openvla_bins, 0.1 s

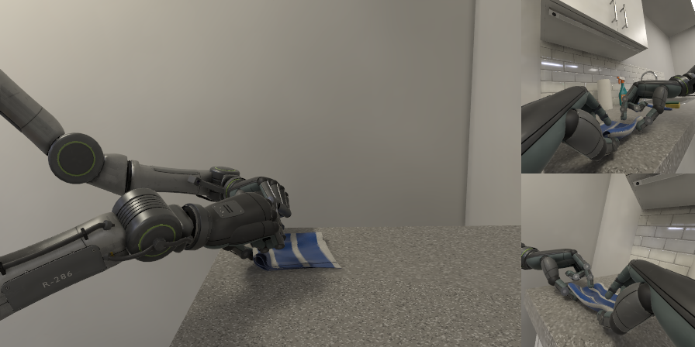R 1 122 766, 32 61 72, 79 -60 16, 13, tips 18 34 148, 18 78 149, 7 51 88, -12 48 77, -25 47 71. L 8 107 847, 17 72 -67, -65 60 48, 14, tips 18 -33 148, 18 -78 149, 8 -52 88, -12 -48 79, -25 -46 71. Camera 309, -5 -98 -20

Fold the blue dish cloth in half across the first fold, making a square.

123 126 125 126 125 130 32 128 128 128 128 128 128 128 128 128 128 128 128 128 128 128 123 125 129 127 126 130 32 128 128 128 128 128 128 128 128 128 128 128 128 128 128 128
